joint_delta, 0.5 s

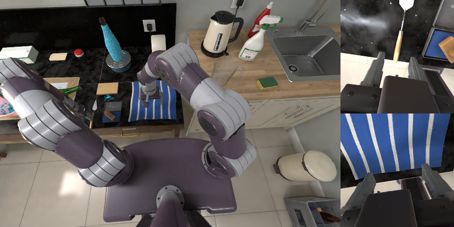R joints -37 35 33 77 0 34 37, 408 72 116, 0 0 -100, 0 -100 0, 94. L joints 43 41 28 89 1 22 -45, 353 461 68, 0 -1 -100, -1 -100 1, 48. Torso joints 764. Camera 4 -1 818, 42 -3 -91, -7 -100 0

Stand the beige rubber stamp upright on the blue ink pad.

R500501499499500501501500 L487559497452488497530488
